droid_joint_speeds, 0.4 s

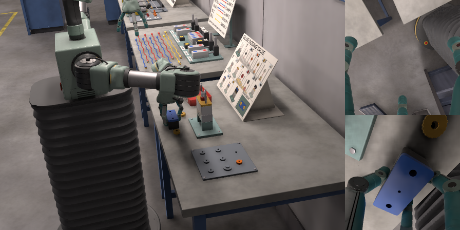R joints 87 33 -101 134 -136 100 75, 358 -112 28, 8 1 -100, -99 8 -8, 53, tips 0 -31 152, 26 27 149, -24 27 150. L joints -3 125 28 123 -82 106 -82, 304 337 323, 0 0 -100, 0 -100 0, 142, tips 0 82 147, 71 -41 147, -71 -41 147. Torso joints 355. Base. Camera 21 -1684 864, 19 87 -45, 97 -25 -7

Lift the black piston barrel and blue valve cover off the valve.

[0.04, 0.00, 0.04, 0.06, 0.04, 0.04, 0.03, 0.52, 0.000, -0.029, -0.012, 0.024, 0.002, -0.005, -0.023, 0.000, -0.005, 0.01, 0.00, 0.00, 0.01, 0.00, 0.00, 0.00, 0.00, 0.000, 0.000, 0.000, 0.000, 0.000, 0.000, 0.000, 0.000, 0.000, 0.000, 0.000, 0.000, 0.000]
